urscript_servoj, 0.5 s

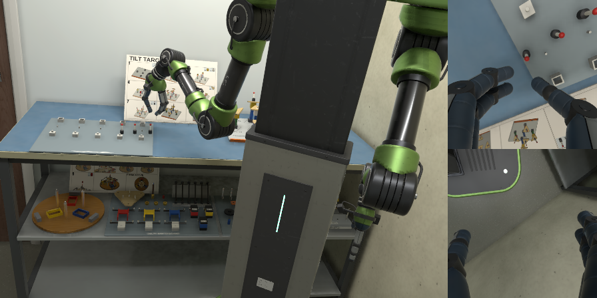R joints 0 -47 123 0 -104 0, 128 -220 758, 21 0 -98, 98 0 21, 126, tips 0 -75 146, 12 74 147, -12 74 147. L joints 58 12 110 -18 -86 -156, 302 653 958, -2 -1 -100, 5 100 -1, 21, tips 0 20 146, 12 -19 147, -12 -19 147. Torso joints 653. Base. Camera -1010 -96 1509, 86 28 -42, 36 -93 12
servoj([-0.0020, -0.8270, 2.1450, -0.0004, -1.8085, -0.0013]) # right
rq_move(0) # right
set_thumb([0.000, -0.075, 0.146]) # right
set_index([0.012, 0.074, 0.147]) # right
set_middle([-0.012, 0.074, 0.147]) # right
servoj([1.0209, 0.2034, 1.9178, -0.3214, -1.5013, -2.7294]) # left
rq_move(212) # left
set_thumb([0.000, 0.020, 0.146]) # left
set_index([0.012, -0.019, 0.147]) # left
set_middle([-0.012, -0.019, 0.147]) # left
set_torso([0.653])
set_base([0.000, 0.000, 0.0000])

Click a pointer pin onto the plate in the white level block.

servoj([0.0004, -0.8267, 2.1448, -0.0016, -1.8088, -0.0036]) # right
servoj([1.1996, 0.2867, 1.7257, -0.2229, -1.4187, -2.7994]) # left
set_thumb([0.000, 0.020, 0.145]) # left
set_base([0.000, 0.000, 0.0001])
